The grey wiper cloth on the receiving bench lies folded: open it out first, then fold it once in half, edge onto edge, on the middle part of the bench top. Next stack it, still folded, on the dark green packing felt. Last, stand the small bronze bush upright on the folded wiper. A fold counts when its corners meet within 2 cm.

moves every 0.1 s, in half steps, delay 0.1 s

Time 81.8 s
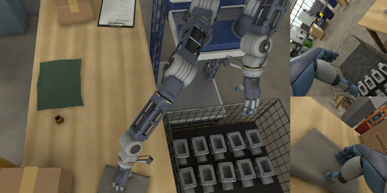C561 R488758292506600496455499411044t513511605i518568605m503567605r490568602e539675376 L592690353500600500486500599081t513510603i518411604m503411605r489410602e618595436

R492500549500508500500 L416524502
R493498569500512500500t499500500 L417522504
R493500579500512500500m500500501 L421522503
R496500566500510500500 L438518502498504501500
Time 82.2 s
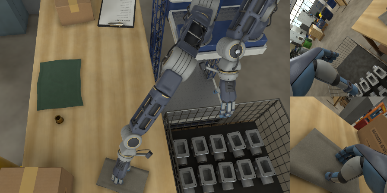C561 R486758303505600495449498414044t513511605i518568605m503568605r490568602e532660381 L573696353500600500486500599081t513510603i518411604m503411605r489410602e608600432

R498502550500508500500 L457512503498506501500
R500502543502506499500 L467510503500506500500
R498500540502504499500e430492554 L470508503500506500500
R498500540500504500500 L465510504501508502500
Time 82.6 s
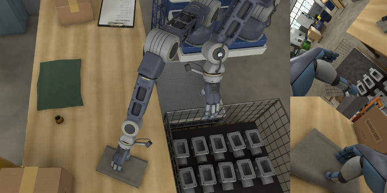C561 R486758313505600495444499417044t513512605i518568605m503568606r490568602e516654393 L563699353500600500490500600081t513510603i518411604m503411605r489410602e603603430

R492500562500510500500i500499501 L446518506500516503500
R490500581500514500500 L431526508500526503500
R487500588500514500500i500499500 L430526511502532503500
R490500589500514500500t500499500e451490571 L436526512502534503500
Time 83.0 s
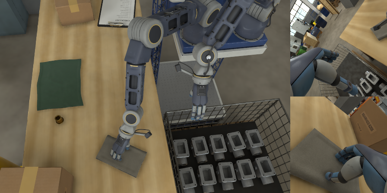C561 R484758327504600495437498422044t512511605i518568606m503568606r490568602e503651408 L550704354499600501505499600081t513510603i518411604m503411605r489410602e598608426

R491500590500516500500m500500499 L443526511501534504500
R490500591500516500500 L444524513501534504500
R489500590500514500500 L446524512501536504500
R489500590500514500500m500501500e470494566 L445522510501536504500
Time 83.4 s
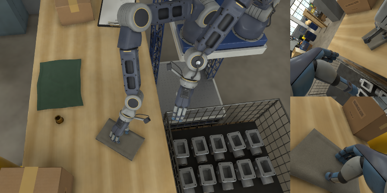C561 R482758347503600494429498430044t513511605i518567605m503567605r490568602e495648422 L537710356497600503531498595081t513510603i518411604m503411605r489410602e596613421

R490500591500516500500 L447522510501534504500
R491500590499516498500 L447524510501534504500
R491500590500514500500e482496562 L446524512501536504500
R490500589500514500500e485494565 L446524512501536504500
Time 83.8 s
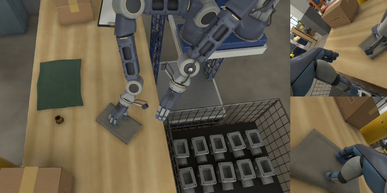C561 R480758366503600493421498438044t513511605i518567605m503568605r490568602e489647437 L524716358496600505556498583081t513510603i518411604m503411605r489410602e596621412

R490500589502514499500e488494563 L446524512501536504500
R490500589502514499500m500500501e491494563 L445522510502534503500
R492500585500514500500e492496562 L447522510502534503500
R492500577500514500500e496496556 L450522511501532504500
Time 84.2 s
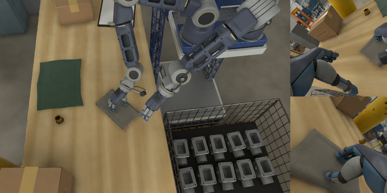C561 R477758385502600493415498447044t513511605i518567605m503568605r490568602e487645452 L512721360495600508576499565081t513510603i518411604m503411605r489410602e599634400

R493500563500510500500i500501500 L461516508500526503500
R496500546500508500500 L472510506500520503500
R498500527 L487504503
hold
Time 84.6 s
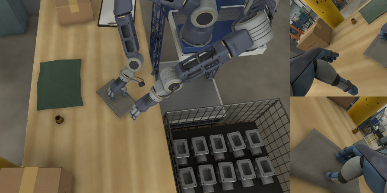C561 R476758397502600493411498454045t513511605i518568605m503568606r490568602e487645459 L504725361495599509586500550081t513510603i518411604m503411605r489410602e599645395

L501498504
Rt499500499
hold
Rm499500499
Ri500499500 L501496504
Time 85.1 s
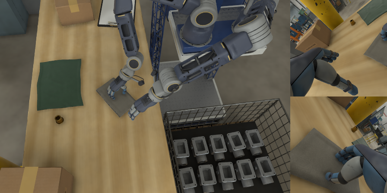C561 R476758398502600493411498454044t512511604i518568605m503568605r490568602e487644459 L504725361495599509586500550081t513510603i518411604m503411605r489410602e599644395

L502496506
Rt500500501
hold
Rm500500501
hold
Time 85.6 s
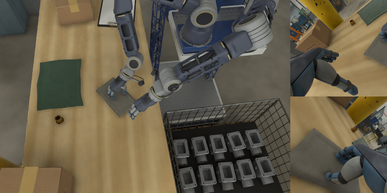C561 R476758398502600493411498454044t512511604i518567605m503568605r490568602e487644459 L504725362495599509586500550081t513510603i518411604m503411605r489410602e599644396

R500488503t500505500i500495500m501495500r500495500 L492504506t500489501i500512501m500512500r500512500
R496468505500498500500 L477518516502502499500
R485458509502490499500t500501500i500499500m500499500r500494500 L464530525t500486501i500512500m500512500r500511500
R468460514500482497500t502517496i500491498m500495499r500494500 L453540531500500497500t500489500i500511500m500512500r500512500
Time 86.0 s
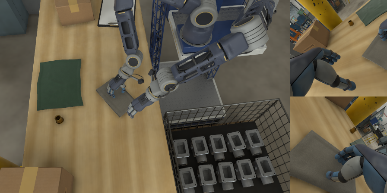C561 R474753398502600494413499451037t512515605i518563605m504564605r490563602e490638460 L499729365495599510587499549063t513499605i518424605m503422605r490422602e594648397

R453470518499476496500t503532490i499483496m500491498e513472536 L447544533500500497500t500489500i500512500m500512500r500512500
R444480523501472494500t501506499i500496500m500498500r500496500e508486537 L447546536500500497500t500489500i500511500m500512500r500512500
R444486526502470493500t499487503i500507502m500503501r500503500 L449546535500500497500t500495500i500502500m500501500r500506500
R446488524501472494500 L447546533500500497500t501481496i500510498m500505498r500504500
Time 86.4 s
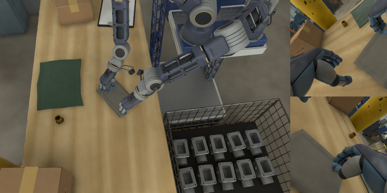C561 R463749403508600496425503434019t514527602i517557605m503560605r490559602e492634467 L487739372498599511587496549039t513487605i518436605m503435605r490435602e582659402

R453488521499476496500 L455538530502500499500t500499500i500501500m500501500
R465490517500480497500 L466528524t501486497i500511498m500508499
R479492512500488497500 L478516514500500500500t499506501i500497501m500501501
L492506509
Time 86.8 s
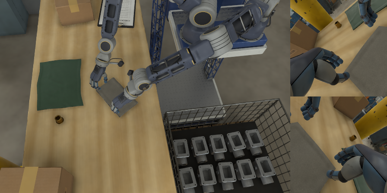C561 R455747406511599497436505424033t513517604i517562606m503562605r490563602e492635470 L479746377499599512587495549022t513476603i518443605m503440605r490437602e574668407

Li500495501
hold
hold
R501498502
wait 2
L503496500
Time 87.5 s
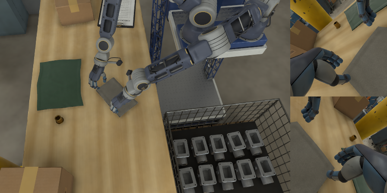C561 R454747406512599497436505424033t513516604i517562606m503562605r490563602e492635470 L479747377499599512587495549033t512484604i518438606m503438605r490437602e574669407

hold
L501498502
hold
R501500502
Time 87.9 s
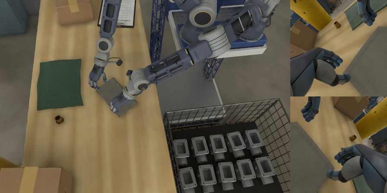C561 R454747406512599497436505424033t513516604i517562606m503562605r490563602e492635470 L479747377499599512587495549033t512484604i518438606m503438605r490437602e574669407

R492516493503498500500 L497504500497498502500
R484532482506496498500 L496514498495498506500
R484534482505496496500 L495518496496498508500
R489530489503496498500 L494518495496498508500
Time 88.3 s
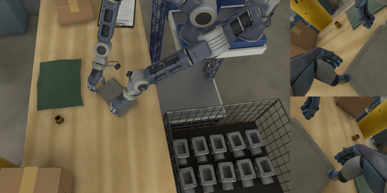C561 R452753403513599500438509422033t513516604i517562606m503562605r490563602e489639463 L477749376495599509586499551034t512484604i518438606m503438605r490437602e573670407

R494526495502498499500 L493518498495498506500
R498522497502500499500 L495518496495498506500
R500520500 L495516496495498506500
R501518502 L494512499496498508500
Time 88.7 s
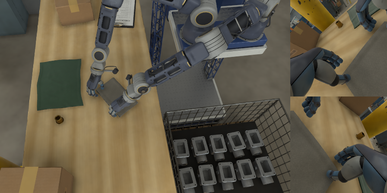C561 R451759402514599502438511422033t513516604i517562606m503562605r490563602e487644460 L476754374490599506585505552034t512484604i518438606m503438605r490437602e572673409

R502510503 L498506501
R504506505
hold
Rt500501500
R504506505500500500500i500499500r500497500 Lt501499500i500501500m500501500r500502500
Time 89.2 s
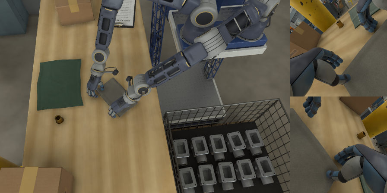C561 R450759402514599502438510422034t513516604i517562605m504561604r490563602e487645461 L475755374488599505585508552034t512484604i518438606m503438605r490437602e572674409

R505504506496500505500t501509499i500495499m500500501r500494500 L502502503496500498500t501492499i500505499m500502499
R508502507493500511500t501519496i500490498m500497500 L504506505495500496500t500499500i500501500m500501500r500502500
R509498508491502515500t502529491i500485496m500493499 L503508508495500496500t501491498i500505499m500503499
R511494507489502519500t499497501i500503501m500499501r500503500 L505506506495500496500t500502500i500499500m500501500
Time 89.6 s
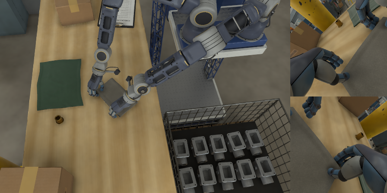C561 R451759402507600498437502422012t514531601i517552603m504558604r490557602e487647467 L476757375490599502585507552027t513479604i518441605m503439605r490439602e570673411

R508492507489500516500t499485503i500509502m500502501 L504506505495500496500
R506492505491500512500t499479505i500511503 L504504505496500498500
Rt499485502i500504501 L504502505497500500500t500502501
Rt500490501
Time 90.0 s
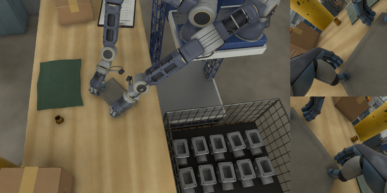C561 R452758403498600492437493422032t512517605i518562606m504560605r489561602e486650475 L476758375492600499585508552028t513481604i518440605m503440605r490439602e569672413

Ri500499499 Lt500501501
Rt500496500i500499499
Rt500503500i500494500m500496500r500496500 Lt500497500i500502500m500503500r500504500
Rt500507500i500495500m500495500r500494500 Lt500495500i500504500m500504500r500505500
Ri500495500m500495500r500494500 L501500502t500495500m500504500r500505500
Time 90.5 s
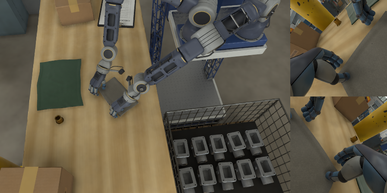C561 R452758403498600492437493422032t513514605i518558606m504558605r490559602e486650475 L476758375492600499585508552026t513479605i518441605m503442605r490441602e569672413

Rt500508500i500494500m500495500r500494500 Lt500495500i500504500m500504500r500505500
Rt500507499i500494500m500495500r500494500 Lt500496500i500504500m500504500r500505500
Rt500507499i500494500m500495500r500494500 Lt500496500i500504500m500504500r500505500
Rt500506500i500494500m500495500r500494500 Lt500495500i500504500m500504500r500506500
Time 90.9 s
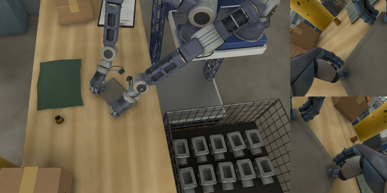C561 R452758403498600492437493422017t512522605i517551606m504552605r489551603e486650475 L476758375492600499585508552015t513474605i518446605m504447605r490448602e569672413

Rt500505500i500494500m500495500r500494500 Lt500495500i500504500m500504500r500506500
Rt500505500i500493500m500494500r500494499 Lt500495500i500505500m500504500r500506500
Rt500507500i500493499m500494500r500494499 Lt499494500i500505500m500505500r500506500
Ri500493498m500494499r500494500 Lt499493500i500506500m500505500r500506500
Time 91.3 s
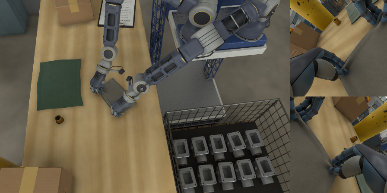C561 R452758403498600492438493422006t513527605i518545606m504546606r489544602e486650476 L476758375492600499585508552009t513471605i518449606m503450606r490455603e569672413

Rt500508499i500494498m500494499 Lt499497499i500507499m500506499r500506500
Rt500508499m500494499r500497500 Li500508499m500508499
Rt501510497m500498499 Li500507499
Rt501516495i499492497m500497498 Li500507498m500503498
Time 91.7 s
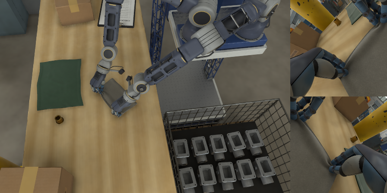C561 R452758403498600492438493422000t512529606i518542606m503541606r489538602e486650476 L476758375492600499585508552003t513470605i518455606m503455606r489461603e569672413

Rt502521493i498489496m500495497 Lt500493499i499503499m500502499
Lt501487496i499505498m500503498
Rt502519493 Lt501482494i499508497m501505498
Ri499489496 Lt502482493i499510496m501506497
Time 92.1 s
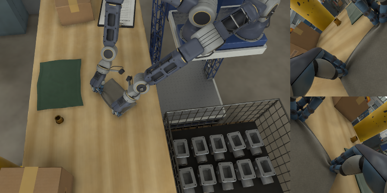C561 R452758403498600492438492422000t512531606i517542605m502542606r489538602e486650476 L476758375492600499585508552000t513469605i518456606m503456606r489462603e569672413

R505490506 L505490504e503488498
R507478509 L509478508e502470499
R509472511 L509472508e504466499
R510472510 L506472508
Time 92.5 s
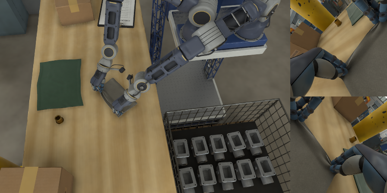C561 R453755404498600492438492422000t512531605i517542606m502541606r489538602e488647477 L477755376492600499585508552000t513468605i518457606m504456606r489462603e569667413

R508482507 L505480506
hold
hold
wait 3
R503496500
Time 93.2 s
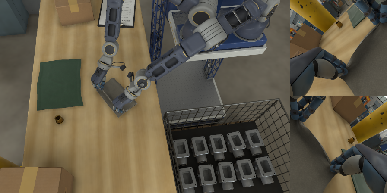C561 R454753404498600492438493422000t512531605i517542606m502541606r489538602e489645477 L478753377492600499585508552000t513468605i518457606m504456606r489462603e570665413

hold
hold
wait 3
Le493494511
R504494505 L505494504
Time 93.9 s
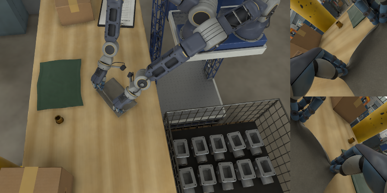C561 R454752404498600492438493422000t512531605i517542606m502541606r489538602e489645477 L478753377492600499585508552000t513468605i518457606m504456606r489462603e569664414

R514480515 L515478513500500500500
R527464525500500497500 L527464525504500499500
R537452532499500496500 L536450533504500499500
R542450538498500494500 L544452537504500499500
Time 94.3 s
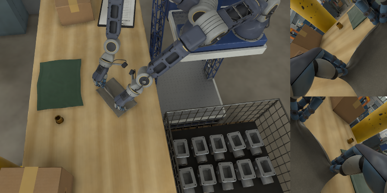C561 R458747408499600492437493422000t512531605i517542606m502541606r489538602e493637481 L482747380492600501585507552000t513468605i518457606m504456606r489462603e570652417

R547460544498500494500 L547458544506500501500
R553472545498500494500e533466540 L554472547506500501500
R552484548e530462520 L555484548506500501500
R552496548498500497500e526462500 L554496547
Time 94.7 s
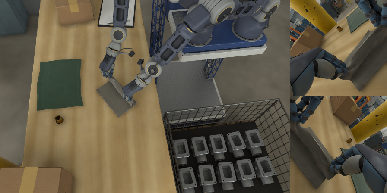C561 R468740417503600491437495423000t512531605i517542606m502541606r489538602e500629489 L492740389491599505585505552000t513468605i518457606m504456606r489462603e569636429

R554512547e514478499 L553512545501502502500
R551524544e502496503 L551526546
R546532540e494508499 L546532540500502500500
R540536535e488514491 L540536535
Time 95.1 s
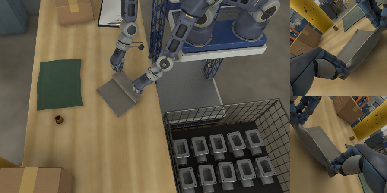C561 R479743427504599490437495423000t512531605i517542606m502541606r489538602e501627489 L503743399490599506586506551000t513468605i518457606m504456605r489462603e564633443

R533538530e483518488 L533536530
R528536526e480522488 L528536526
R526534523e481524485 L526536523
R523532520e481522482 L523532520
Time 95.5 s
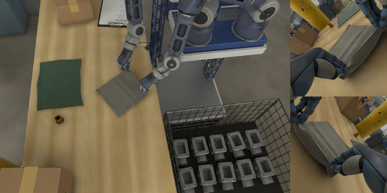C561 R486752433504599490437495423000t512531605i517542606m502541606r489538602e497631486 L510752405490599506586505551000t513468605i518457606m504456605r489462603e560638448

R515520513e487516487 L515520513
R505506506e496506495 L506506505
R501500502e499500498
L501498502
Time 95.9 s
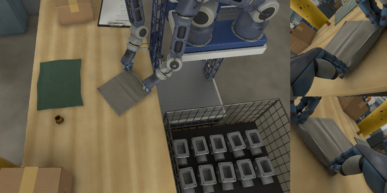C561 R489756435504599490437495423000t512531605i517542606m502541606r489538602e496633485 L513756407490599506586505551000t513468605i518457606m504456605r489462603e558640450

hold
hold
L500500503
hold
hold
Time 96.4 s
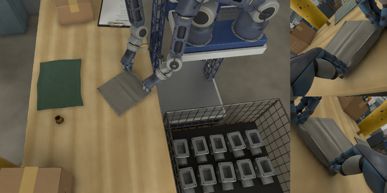C561 R489756435504599490437495423000t512531605i517542606m502541606r489538602e496633484 L513756407490599506586505551000t513468605i518457606m504456605r489462603e558640450

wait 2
Rt502514495i500493497m501498498r500504501 Lt501488495i499506497m500502498r500497500
Rt501501498i501507501m501508500r499510501 Lt500500499i499495500m500493500r499488501
Rt501491499i500514500m501515500r499516500 Lt499510500i499487500m500487500r499480501
Rt501488499i499517500m501513499r500515500 Lt500513500i499486499m500486500r500486500
Rt500488500i499512499m500511500r501509499 Li500489499r501492499
